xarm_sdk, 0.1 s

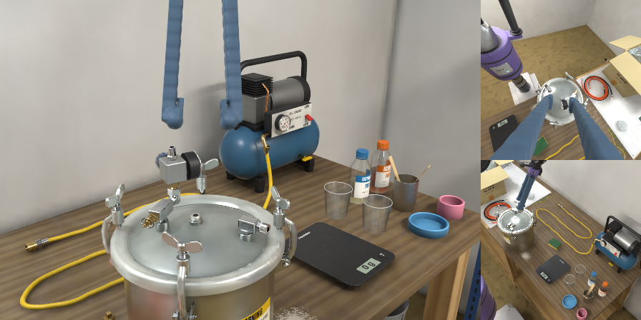R 609 236 412, -29 28 -91, 57 82 7, 58. Camera 25 690 642, 68 -62 -39, -68 -74 0
arm.set_servo_cartesian([608.6, 235.7, 412.3, 175.8, -23.6, 147.0])
arm.set_gripper_position(258)

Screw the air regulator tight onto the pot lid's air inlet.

arm.set_servo_cartesian([606.2, 242.0, 414.5, 174.7, -19.3, 155.4])
